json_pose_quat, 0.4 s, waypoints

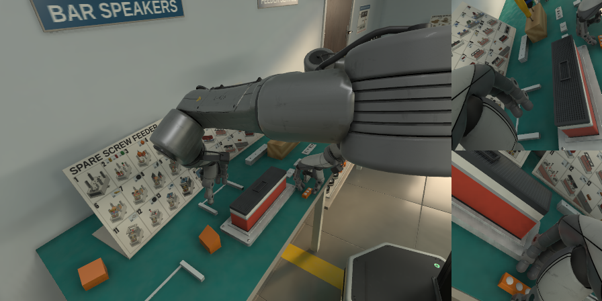R 446 98 28, 2 -1 -100, 96 -28 2, 27, tips 15 29 134, 26 72 136, 7 72 135, -11 43 72. L 634 364 178, -1 0 -100, -21 98 0, 65, tips 12 -11 134, 26 -91 136, 7 -91 135, -11 -43 71. Base. Camera 354 772 565, 44 -75 -49, -89 -45 -11
{"right": {"position": [0.446, 0.098, 0.028], "rotation": [0.009, 0.800, 0.599, 0.005], "gripper": 0.027, "thumb": [0.015, 0.029, 0.134], "index": [0.026, 0.072, 0.136], "middle": [0.007, 0.072, 0.135], "ring": [-0.011, 0.043, 0.072]}, "left": {"position": [0.634, 0.364, 0.178], "rotation": [0.003, 0.106, -0.994, 0.000], "gripper": 0.065, "thumb": [0.012, -0.011, 0.134], "index": [0.026, -0.091, 0.136], "middle": [0.007, -0.091, 0.135], "ring": [-0.011, -0.043, 0.071]}, "base": [0.000, 0.000, 0.000]}

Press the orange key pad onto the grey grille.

{"right": {"position": [0.447, 0.098, 0.019], "gripper": 0.026, "thumb": [0.015, 0.030, 0.134]}, "left": {"thumb": [0.012, -0.010, 0.134], "middle": [0.007, -0.092, 0.135], "ring": [-0.011, -0.043, 0.070]}}
